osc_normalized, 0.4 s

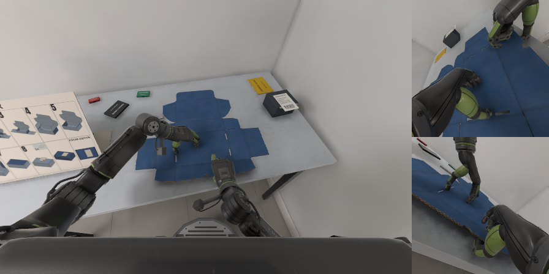R 353 -37 817, 42 7 -91, 89 15 42, 22, tips 17 21 106, 17 73 108, 6 44 75, -9 40 66, -21 39 59. L 451 87 817, 1 -1 -100, -34 94 -1, 71, tips 15 -3 124, 21 -89 125, 4 -90 125, -12 -90 122, -28 -92 108. Base. Head 0 55. Camera 92 1 1417, 57 0 -82, 0 -100 0

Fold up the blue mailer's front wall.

[0.045, 0.007, 0.078, -0.001, 0.052, -0.012, 0.54, 0.000, 0.000, 0.000, 0.000, 0.000, 0.000, 0.000, 0.000, 0.000, 0.000, 0.000, 0.000, 0.000, 0.000, 0.000, 0.000, 0.000, 0.000, 0.000, 0.000, 0.000, -0.44, -0.008, -0.009, -0.001, 0.000, 0.000, 0.000, 0.000, 0.000, 0.000, 0.000, 0.000, 0.000, 0.000, 0.000, 0.000, 0.000, 0.000, 0.000, 0.000, 0.000]
